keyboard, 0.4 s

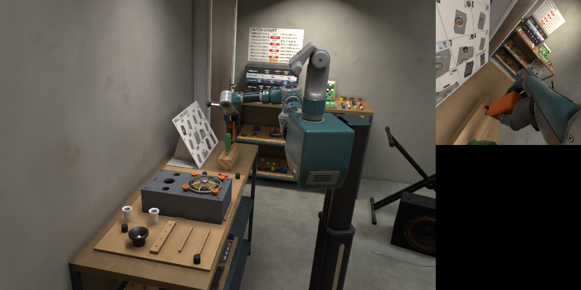R 80 640 1837, 10 99 2, 19 -4 98, 36, tips 16 21 125, 21 71 125, 4 73 125, -13 70 120, -28 69 109. Base. Camera 836, 1 37 93, 100 -2 0

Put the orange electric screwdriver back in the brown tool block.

> f3 x14 thumb -1 -25 9 index 0 12 4 middle 0 7 2 ring 0 5 1
